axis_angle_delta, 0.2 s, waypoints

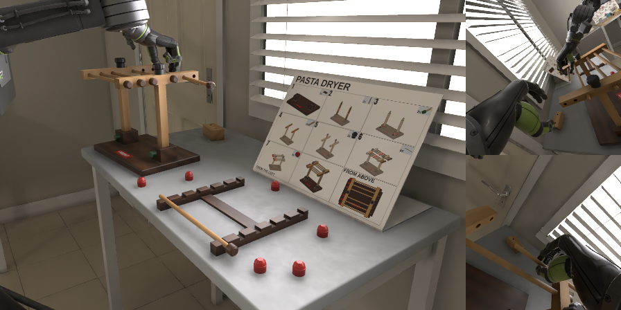R 514 100 262, 24 8 -97, 91 32 25, 8, tips 15 37 124, 22 60 126, 4 59 125, -10 40 66, -22 39 60. L 472 355 337, 24 -35 -91, -52 75 -42, 46, tips 15 -16 124, 23 -77 125, 6 -77 125, -10 -40 66, -21 -39 59. Base. Camera 257 -1054 401, 35 88 -33, 93 -37 0

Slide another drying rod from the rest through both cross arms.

right position: 0.0 -0.1 0.0; gripper: 0.0; thumb: 0.0 0.6 -0.1; index: -0.1 -0.4 -0.1; middle: -0.1 -0.4 -0.1; little: 0.1 0.0 0.0
left position: 0.0 0.0 0.0; rotation: 0.85 -0.53 -0.01 0.1; gripper: 4.6; thumb: 0.0 -0.1 0.0; index: 0.0 0.0 0.0; middle: 0.0 0.1 0.0; ring: 0.0 0.0 0.0; little: 0.1 0.0 -0.1
base: 0.0 0.0 0.0
